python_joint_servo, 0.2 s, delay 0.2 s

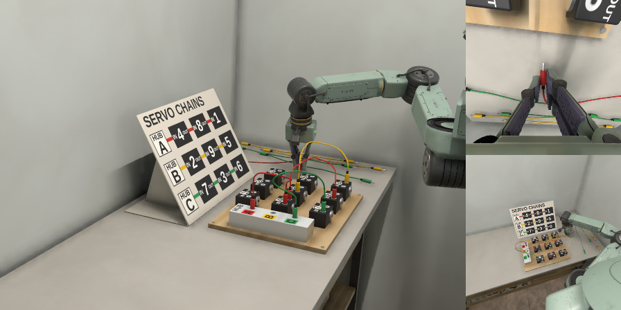R joints 74 112 -86 113 -81 93 -56, 657 -173 49, 2 -25 -97, 100 9 0, 10. Torso joints 601. Base. Camera 175 1448 604, 38 -87 -30, -91 -41 3
arm.servo_j([1.293, 1.951, -1.501, 1.975, -1.408, 1.629, -0.981])
arm.gripper.move(0.010)
torso.move(0.601)
base.move(0.000, 0.000, 0.000)

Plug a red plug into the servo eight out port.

arm.servo_j([1.211, 1.979, -1.543, 2.013, -1.408, 1.648, -0.793])
arm.gripper.move(0.008)
